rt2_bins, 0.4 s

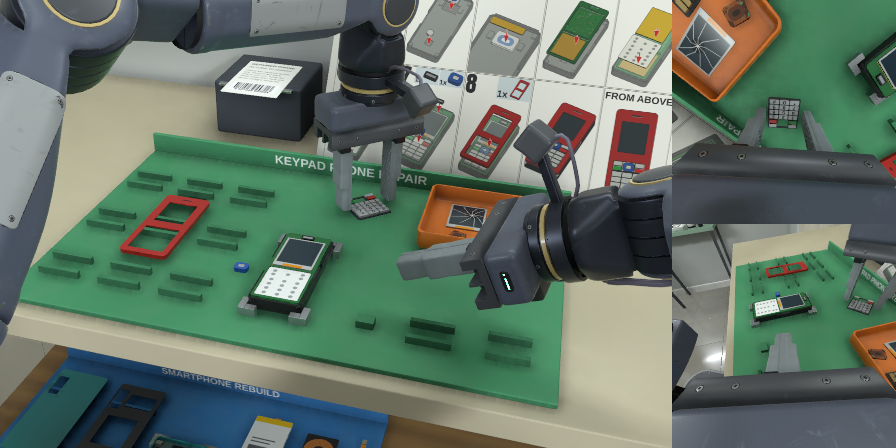R 493 107 60, -21 86 -45, 97 24 0, 0. L 620 258 26, 0 0 -100, -91 41 0, 46. Camera -16 -212 468, 66 53 -52, 64 -77 2

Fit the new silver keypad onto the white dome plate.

0 128 128 128 128 128 128 253 128 127 125 130 128 130 148
